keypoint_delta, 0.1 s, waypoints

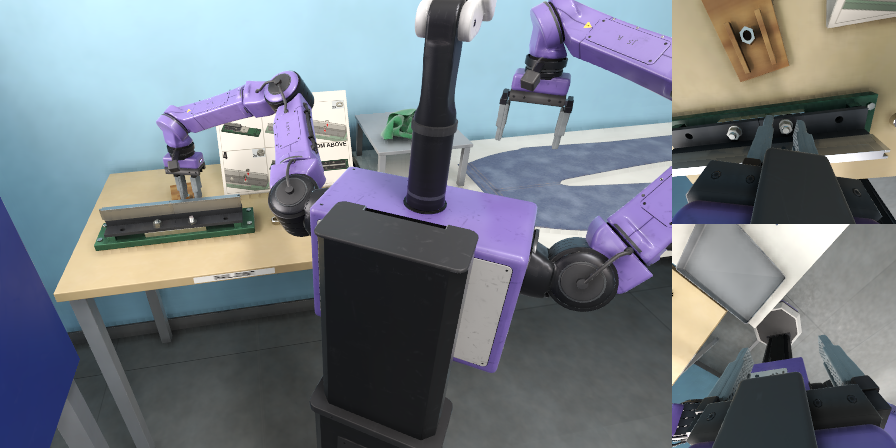R 372 359 832, 0 100 0, 91 0 -42, 94. L -414 640 1103, 0 100 0, 99 0 -13, 30. Base. Camera 1527, -1 56 83, 100 1 0

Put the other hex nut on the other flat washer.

R499501501 L484500530498500526505500473 B500500500
